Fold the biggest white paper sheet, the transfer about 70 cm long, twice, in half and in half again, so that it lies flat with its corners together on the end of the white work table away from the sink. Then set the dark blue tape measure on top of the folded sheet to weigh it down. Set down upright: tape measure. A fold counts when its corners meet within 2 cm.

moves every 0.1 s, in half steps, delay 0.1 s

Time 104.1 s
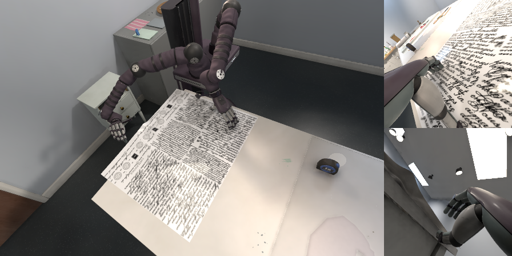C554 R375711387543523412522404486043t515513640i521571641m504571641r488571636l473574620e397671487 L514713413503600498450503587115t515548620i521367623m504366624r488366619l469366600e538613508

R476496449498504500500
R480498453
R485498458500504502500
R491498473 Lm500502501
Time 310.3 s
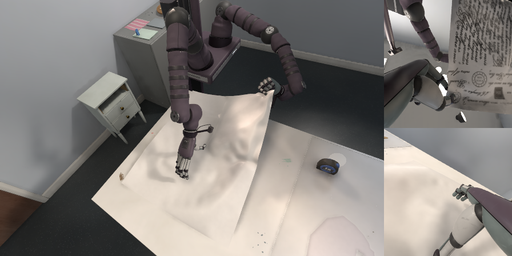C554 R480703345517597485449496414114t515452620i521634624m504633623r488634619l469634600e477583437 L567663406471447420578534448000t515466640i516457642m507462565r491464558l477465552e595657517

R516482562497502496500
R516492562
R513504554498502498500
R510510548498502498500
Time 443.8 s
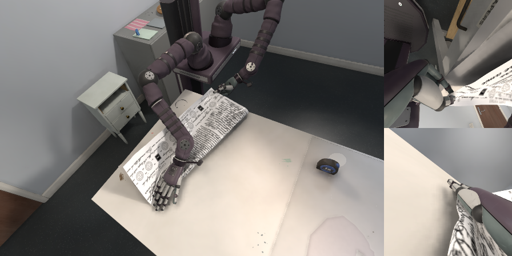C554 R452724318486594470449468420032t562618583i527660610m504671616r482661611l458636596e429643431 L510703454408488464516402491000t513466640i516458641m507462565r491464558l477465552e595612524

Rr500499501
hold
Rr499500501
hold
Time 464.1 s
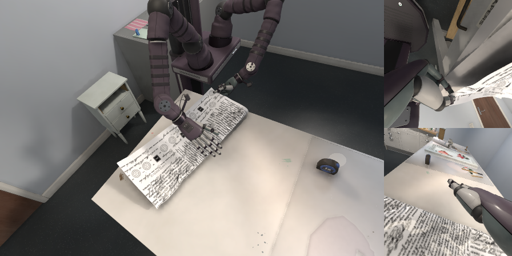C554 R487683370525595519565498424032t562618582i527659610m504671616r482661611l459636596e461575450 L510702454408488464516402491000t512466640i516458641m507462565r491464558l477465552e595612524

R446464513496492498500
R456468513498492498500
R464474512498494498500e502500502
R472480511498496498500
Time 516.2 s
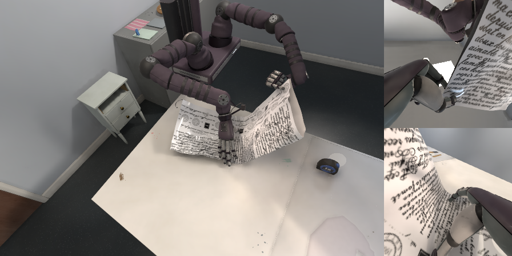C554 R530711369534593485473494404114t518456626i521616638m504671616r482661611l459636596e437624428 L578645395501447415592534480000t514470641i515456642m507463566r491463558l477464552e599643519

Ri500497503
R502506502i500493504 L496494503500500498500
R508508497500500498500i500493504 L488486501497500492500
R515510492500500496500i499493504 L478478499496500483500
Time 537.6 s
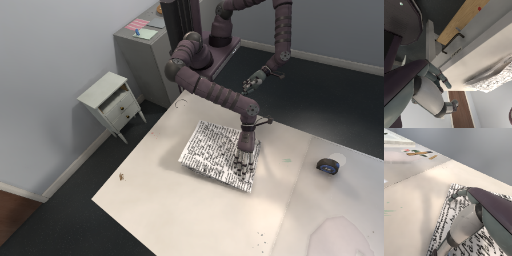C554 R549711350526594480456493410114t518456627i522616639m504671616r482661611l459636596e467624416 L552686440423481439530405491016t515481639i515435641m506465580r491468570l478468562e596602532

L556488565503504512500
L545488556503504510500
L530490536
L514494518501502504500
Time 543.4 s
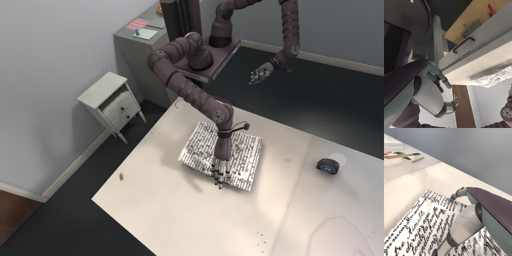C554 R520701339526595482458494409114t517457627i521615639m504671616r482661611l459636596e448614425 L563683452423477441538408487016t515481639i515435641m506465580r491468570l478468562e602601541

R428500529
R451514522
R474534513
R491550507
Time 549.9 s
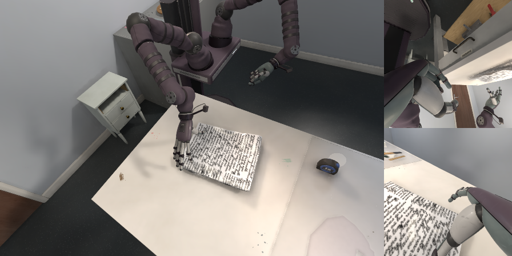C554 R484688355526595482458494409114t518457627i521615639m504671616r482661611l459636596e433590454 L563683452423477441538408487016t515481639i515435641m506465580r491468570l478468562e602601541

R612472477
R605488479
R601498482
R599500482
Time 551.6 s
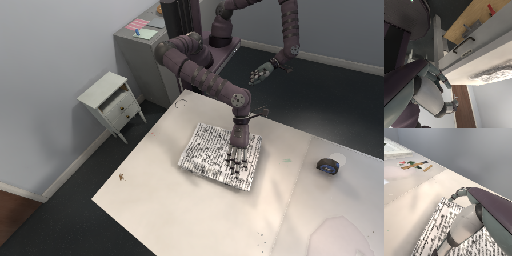C554 R539687343526595482458494409114t518457627i521615639m504671616r482661611l459636596e460607424 L563683452423477441538408487016t515481639i515435641m506465580r491468570l478468562e602601541

hold
hold
R500496502
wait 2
R497506490
R495514475
R493528461
R491534457
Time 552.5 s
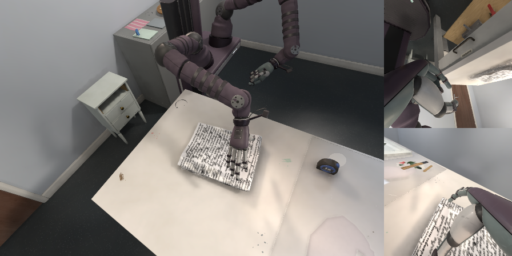C554 R538689341526595482458494409114t518457627i521615639m504671616r482661611l459636596e461609423 L563683452423477441538408487016t515481639i515435641m506465580r491468570l478468562e602601541

R491544461
R492548469
R496552481
R497556492
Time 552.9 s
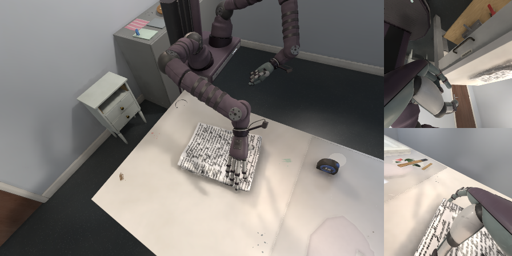C554 R537696334526595482458495409114t518457627i521615639m504671616r482661611l459636596e462616419 L563683452423477441538408487016t515481639i515435641m506465580r491468570l478468562e602601541

R500556500
R500556504
R500552504
R498544504
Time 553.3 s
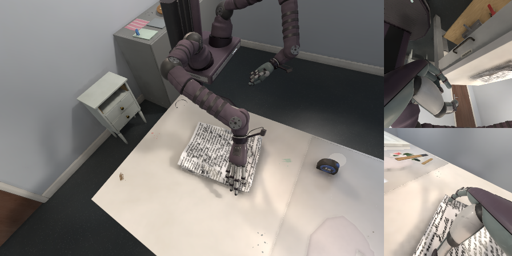C554 R537708332526595482458494409114t518457627i521615639m504671616r482661611l459636596e463624417 L563683452423477441538408487016t515481639i515435641m506465580r491468570l478468562e602601541

R496516501
R496490503e504492500
R496472503
R500456504
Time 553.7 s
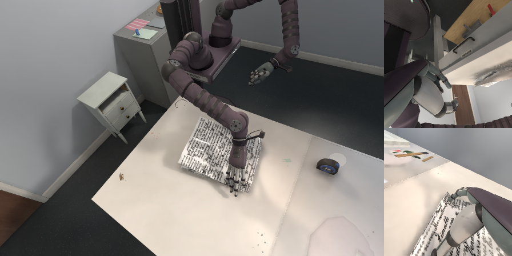C554 R537710332527595481458494409114t519457627i523615639m504671616r482661611l459636596e463624417 L563683452423477441538408487016t515481639i515435641m506465580r491468570l478468562e602601541

R504448517
R510448531
R518462549
R521480555
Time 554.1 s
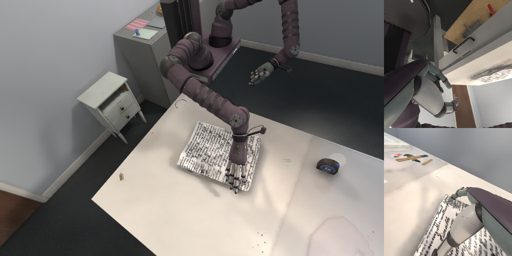C554 R538702335527595482458494409114t518457627i521615639m504671616r482661611l459636596e462618419 L563683452423477441538408487016t515481639i515435641m506465580r491468570l478468562e602601541

R517502544
R509518527
R503534512
R499546506
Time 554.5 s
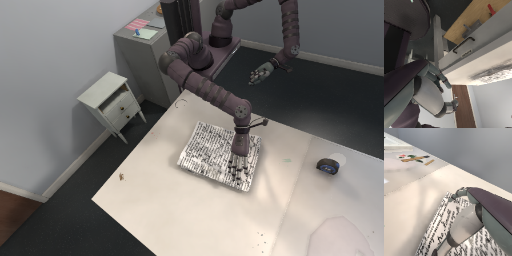C554 R540703342526595482458494409114t518457627i521615639m504671616r482661611l459636596e463617419 L563683452423477441538408487016t515481639i515435641m506465580r491468570l478468562e602601541

R499552506e511528489
R499550506
R501520504
R500494504
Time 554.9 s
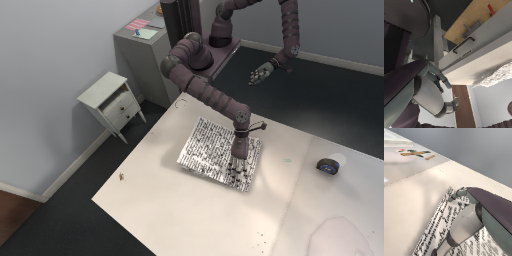C554 R541710342527595482458494409114t520456627i522615639m504671616r482661611l459636596e464620418 L563683452423477441538408487016t515481639i515435641m506465580r491468570l478468562e602601541

R498474504
R499460506
R506448517
R510446531
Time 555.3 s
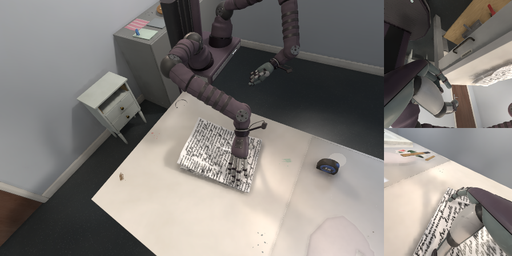C554 R541708343526595482458494409114t518457627i522615639m504671616r482661611l459636596e463619418 L563683452423477441538408487016t515481639i515435641m506465580r491468570l478468562e602601541

R518462549
R519482557
R516502546
R511516528
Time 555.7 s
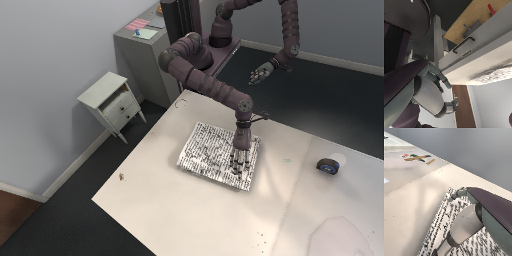C554 R544701351527595482458494409114t518457627i521615639m504671616r482661611l459636596e463613421 L563683452423477441538408487016t515481639i515435641m506465580r491468570l478468562e602601542

R503534510e511514489
R501548506
R500552504
R500550504
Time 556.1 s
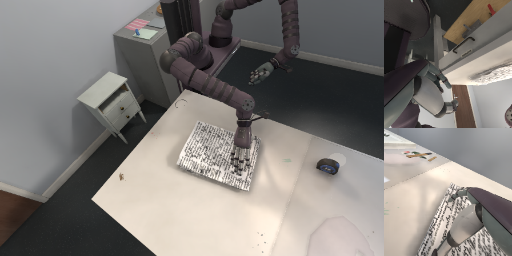C554 R545707353526595482458494409114t518457627i521615639m504671616r482661611l459636596e465616419 L563683452423477441538408487016t515481639i515435641m506465580r491468570l478468562e603601541

R500532504
hold
hold
hold
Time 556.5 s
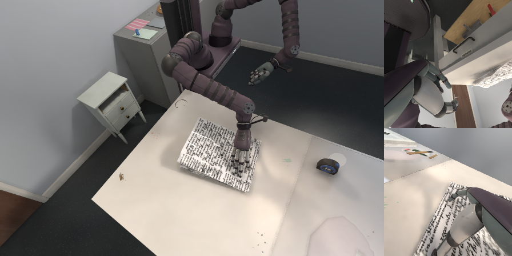C554 R545711353527594480458493409114t519457627i523616638m504671616r482661611l459636596e465618418 L563683453423477441538408487016t515481639i515435641m506465580r491468570l478468562e603601541

hold
hold
hold
hold
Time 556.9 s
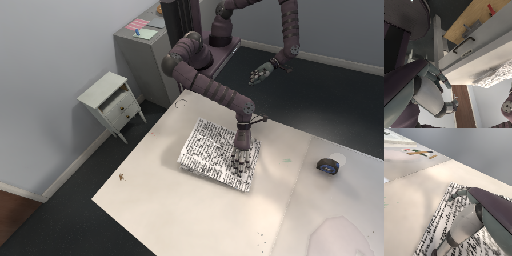C554 R545711353527594480458493409114t519457627i523616638m504671616r482661611l459636596e465618418 L563683452423477441538408487016t515481639i515435641m506465580r491468570l478468562e603601541

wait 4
R498500502
R498488502
R498472502
R498456502
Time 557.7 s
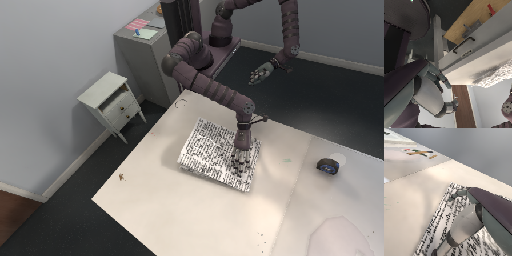C554 R545710353526594481458493409114t518457627i523616639m504671616r482661611l459636596e465618418 L563683452423477441538408487016t515481639i515435641m506465580r491468570l478468562e603601541

R498444502
R498436502
R502436498
R509436493
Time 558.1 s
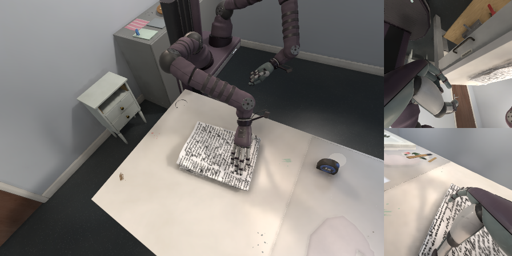C554 R545702352526595482458494409114t518457627i521615639m504671616r482661611l459636596e464613420 L563683452423477441538408487016t515481639i515435641m506465580r491468570l478468562e603601541

R517440490
R524442487
R528446485
R528450485
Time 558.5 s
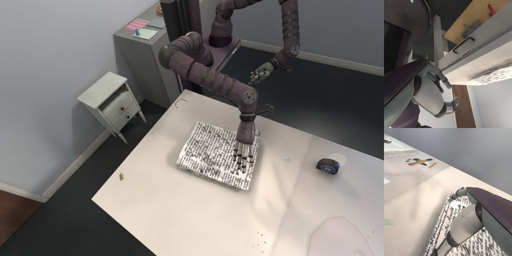C554 R547692350526595482458494409114t518457627i521615639m504671616r482661611l459636596e465609421 L563683452423477441538408487016t515481639i515435641m506465580r491468570l478468562e603601541

R528458485e529496497
R526466489
R515478494
R506488499
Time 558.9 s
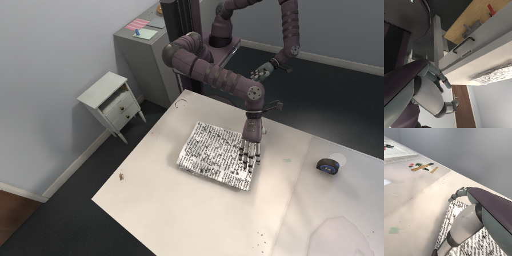C554 R553684347526595482458494409114t518457627i521615639m504671616r482661611l459636596e469608421 L563683452423477441538408487016t515481639i515435641m506465580r491468570l478468562e602601541

hold
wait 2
Rt500501500
Rt499504503i501498501m501491508r500489511l500498502
Rt499511507i502496501m501477517r502443529l501476518
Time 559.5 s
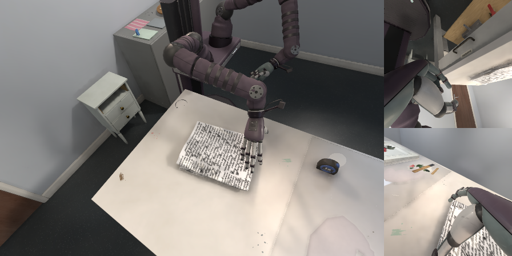C554 R553683347526595482458494409114t517458627i522615639m504669618r482659613l459635597e469608421 L563683452423477441538408487016t515481639i515435641m506465580r491468570l478468562e602601541

Rt498515509i502495501m502456521r507388506l510422517
Rt498514507m501455515r509390455l517402479
Rm501468508r507434436l516429448
Rm500484502l508475452
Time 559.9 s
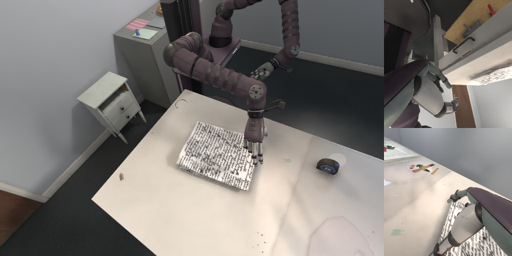C554 R553683347526595482458494409114t515473636i523610640m506621640r490537600l473541598e469608421 L563683452423477441538408487016t515481639i515435641m506465580r491468570l478468562e602601541

Rm500492500l503498480
Rr500500493l501500494
hold
hold
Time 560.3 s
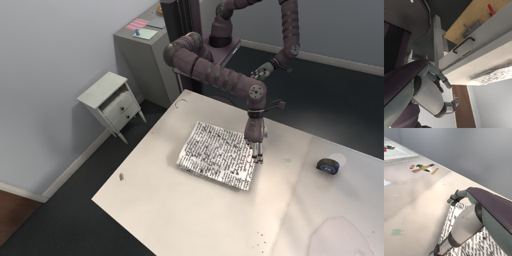C554 R553683347526595482458494409114t515476637i523610640m506609640r492531572l478532563e469608421 L563683452423477441538408487016t515481639i515435641m506465580r491468570l478468562e602601541

R496494500498500500500r500501499
R493488495496500498500
R487480488495498495500
R482474484491498493500e483484510
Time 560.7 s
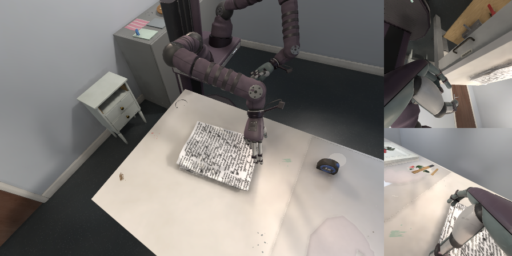C554 R553682346527594481458493409114t515475637i523610640m506609640r492532570l478532562e469608421 L563683452423477441538408487016t515481639i515435641m506465580r491468570l478468562e602601541

R476466481489496491500
R472458478485496490500e475470521
R467452476483494488500
R463446475481494488500e470462531
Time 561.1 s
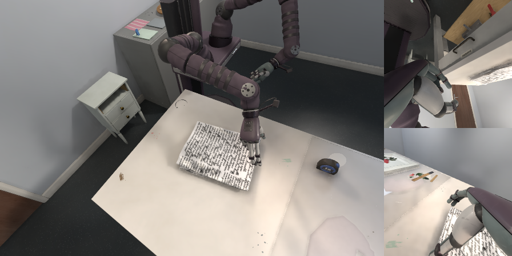C554 R548675341533590474460488409114t515475637i524610640m506609640r492532570l478532562e464603425 L563683452423477441538408487016t515481639i515435641m506465580r491468570l478468562e602601541

R459442477481492488500
R456436480479490487500e469452542
R454434484479486487500
R455430492479484487500e473444553
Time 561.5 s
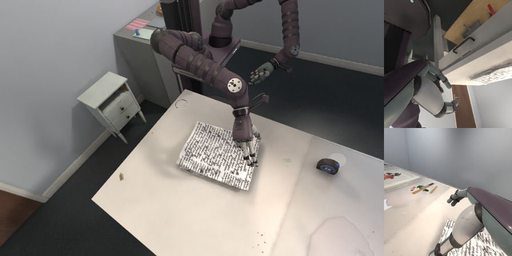C554 R542666336541585466464481409114t515475637i524610640m506609640r492532570l478532562e459597430 L563683452423477441538408487016t515481639i515435641m506465580r491468570l478468562e602601541

R454432500479482489500
R456436513481480492500e484436563
R457444523483476494500e492438567
R459450535486474496500
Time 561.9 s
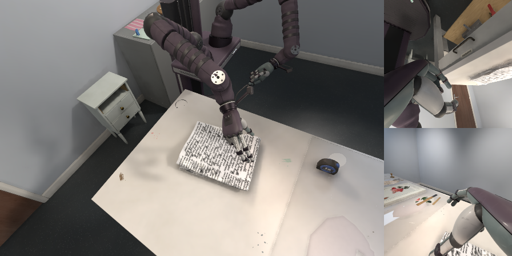C554 R535654336550578462473472408114t515475637i524610640m506609640r492532570l478532562e454587440 L563683452423477441538408487016t515481639i515435641m506465580r491468570l478468562e602601541

R462460548490472497500e511438572
R466474560496470500500
R469488573502468502500
R472502581507468505500
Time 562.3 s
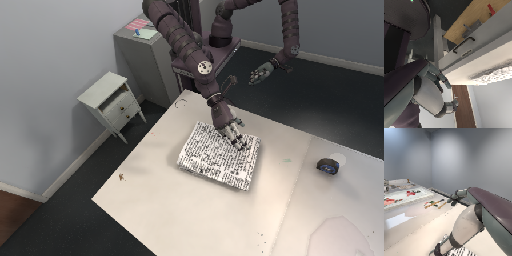C554 R528648346558575468491467406114t515475637i524610640m506609640r492532570l478532562e456573457 L563683452423477441538408487016t515481639i515435641m506465580r491468570l478468562e602601541

R476508584513470506500
R482510580515474508500
R496502566513480510500e591460543
R515490538509488511500e593472532
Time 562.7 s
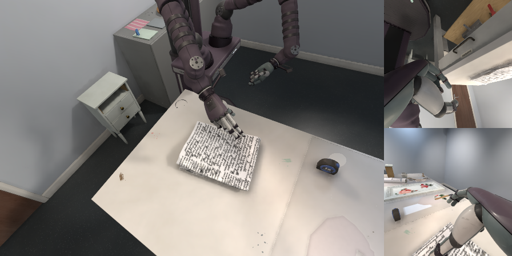C554 R525650360558580483508474404114t515475637i524610640m506609640r492532570l478532562e470564466 L563683452423477441538408487016t515481639i515435641m506465580r491468570l478468562e602601541

R542474505501498510500e597484518
R570462474491504511500
R594456457485510508500
R609456449481512506500
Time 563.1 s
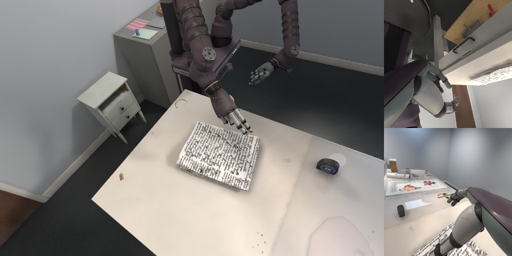C554 R535645357553583481509472404114t515475637i524610640m506609640r492532570l478532562e486562468 L563683452423477441538408487016t515481639i515435641m506465580r491468570l478468562e602601541

R617466450482514502500e587514482
R622480457484514500500
R621496463486514496500e568526468
R621510471491512493500
